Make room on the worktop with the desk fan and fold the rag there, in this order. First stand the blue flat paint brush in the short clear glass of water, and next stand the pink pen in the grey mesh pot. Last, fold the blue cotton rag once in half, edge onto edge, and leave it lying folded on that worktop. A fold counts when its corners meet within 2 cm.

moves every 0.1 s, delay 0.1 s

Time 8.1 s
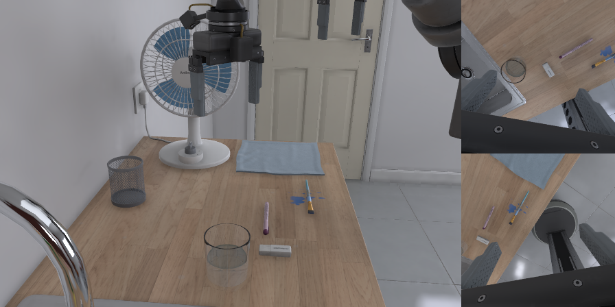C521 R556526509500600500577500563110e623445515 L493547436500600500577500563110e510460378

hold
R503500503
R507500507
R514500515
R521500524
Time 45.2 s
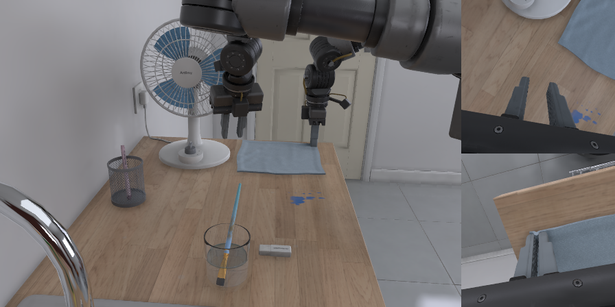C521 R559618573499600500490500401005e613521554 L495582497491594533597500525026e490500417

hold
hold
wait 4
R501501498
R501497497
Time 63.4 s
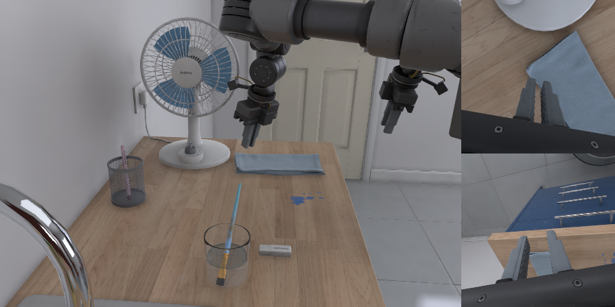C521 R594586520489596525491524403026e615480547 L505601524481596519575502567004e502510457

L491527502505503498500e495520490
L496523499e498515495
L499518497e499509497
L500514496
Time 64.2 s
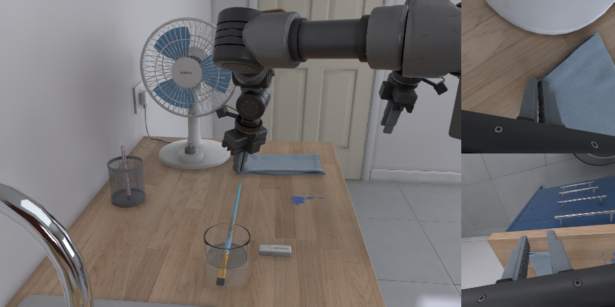C521 R594586520489596525491524403026e615480547 L499617524484595527577495563004e499521452

L500494500500500500500
L501486500500500500507
L503475499499500500500
L506466497497499499525
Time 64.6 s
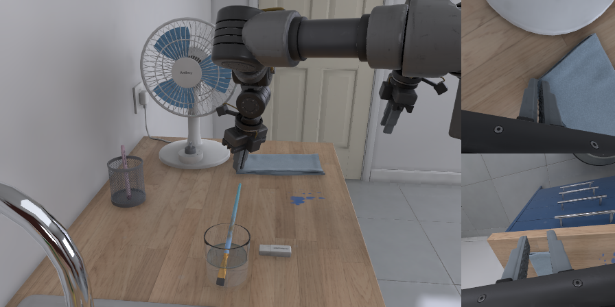C521 R594586520489596525491524403026e615480547 L500614523484595527577495563004e499520452

L512460494495499499500
R501500500 L515457493493499499521e504468506
L515462494493499498500e506469508
L511472495494499498500
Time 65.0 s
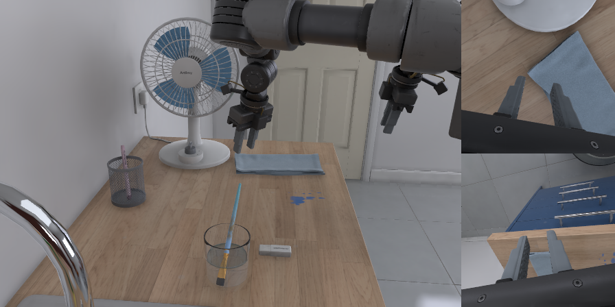C521 R594586520489596525491524403026e615480547 L504598521485597521577498564040e499509452

L506486497
L502495499
hold
hold
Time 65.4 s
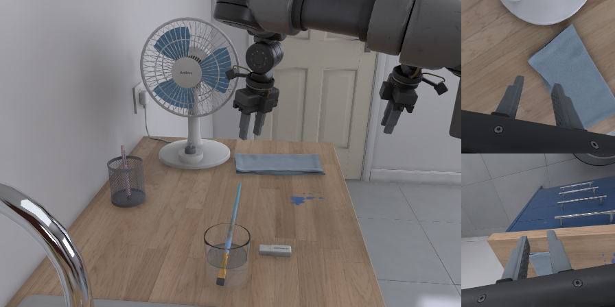C521 R595586520489596525491524403026e615480547 L507591520487598516576500565040e501503454

hold
hold
hold
hold
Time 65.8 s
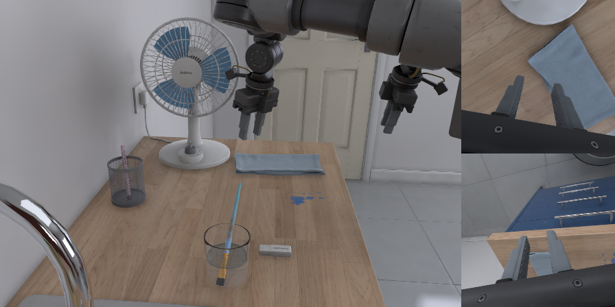C521 R594586520489596525491524403026e615480547 L507591520487598516576500565040e501503454

hold
hold
hold
hold
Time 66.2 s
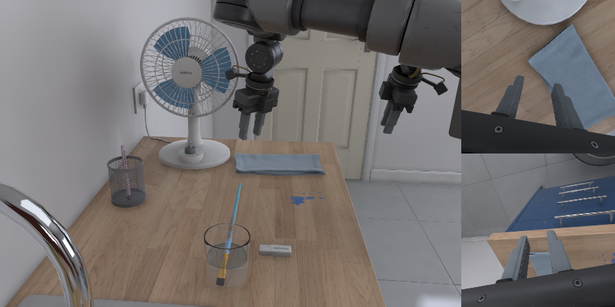C521 R594586520489596525491524403026e615480547 L507591520487598516576500565040e501503454

hold
hold
hold
hold
hold
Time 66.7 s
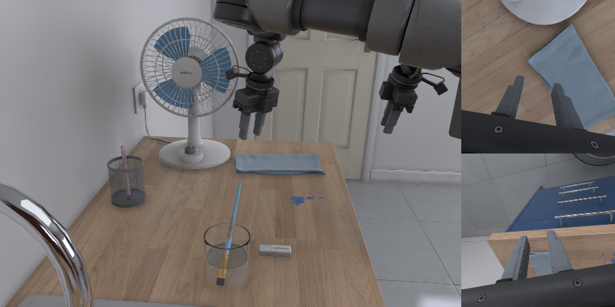C521 R594586520489596525491524403026e615480547 L507591520487598516576500565040e501503454

done
